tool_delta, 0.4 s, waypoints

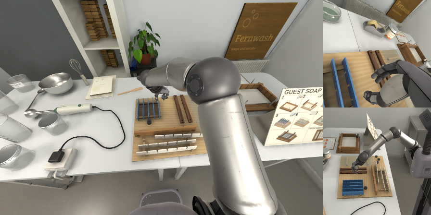R -7 439 450, -13 99 0, 81 11 58, 28, tips 13 19 104, 20 59 105, 5 60 105, -9 34 55. Base. Head -6 49. Camera 564, 0 75 66, 100 0 0

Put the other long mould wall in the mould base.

R458483516519517584501t500500500m500500500r500500500 B500500500
